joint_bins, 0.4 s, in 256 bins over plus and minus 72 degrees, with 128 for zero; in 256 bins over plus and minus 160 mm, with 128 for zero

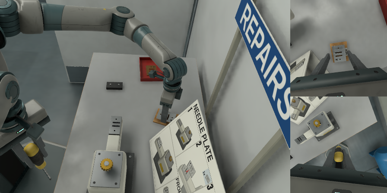R joints 98 36 -74 136 -71 100 -53, 397 -138 292, 0 0 -100, -42 -91 0, 29. L joints 74 41 -81 83 78 -87 -142, 679 297 49, 0 0 -100, 6 100 0, 75. Torso joints 670. Base. Camera 724 -343 870, -15 64 -75, 96 27 4

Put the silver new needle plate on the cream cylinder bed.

128 128 128 128 128 128 128 0 128 128 128 128 128 128 128 149 128 128 128 128
